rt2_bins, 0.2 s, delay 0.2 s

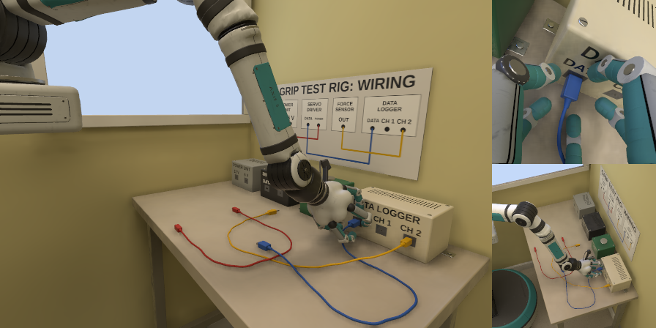R 684 -347 52, 81 -10 -58, -34 -89 -32, 53, tips 0 -35 147, 34 -11 146, 19 27 147, -21 28 147, -33 -11 147. Camera 100 -670 315, 61 77 -20, 79 -62 1

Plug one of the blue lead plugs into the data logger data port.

0 125 128 132 128 128 128 173 128 128 128 127 128 128 128 128 128 128 128 128 128 128 128
